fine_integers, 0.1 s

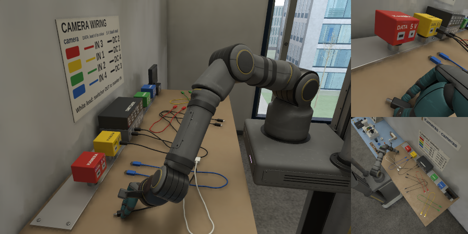R 515 284 12, 47 17 -87, 34 -94 0, 5, tips 14 25 104, 14 49 106, 5 36 62. Base. Camera 316 737 495, 13 -90 -41, -99 -14 1
51515,28371,1215,-29086,-5127,-7787,490,1352,2518,10449,1361,4920,10560,533,3615,6238,0,0,0

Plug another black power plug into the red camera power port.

51557,28315,1137,-29099,-5126,-7779,0,1252,3018,10449,1361,4420,10560,530,3612,6244,-7,-3,-1
